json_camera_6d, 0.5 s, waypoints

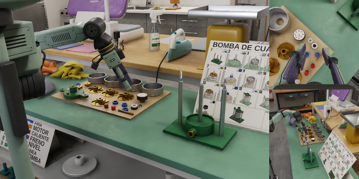R -31 -21 1122, 46 82 35, 12 33 -94, 44. Base. Camera 495, -4 -93 -36
{"arm": {"position": [-0.031, -0.021, 1.122], "rotation": [0.879, -0.474, -0.050, 0.124, 0.328, -0.936], "gripper": 0.044}, "base": [0.000, 0.000, 0.000]}

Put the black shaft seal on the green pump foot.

{"arm": {"position": [-0.005, 0.020, 1.135], "rotation": [0.862, -0.487, -0.137, 0.053, 0.356, -0.933], "gripper": 0.044}, "base": [0.000, 0.000, 0.000]}
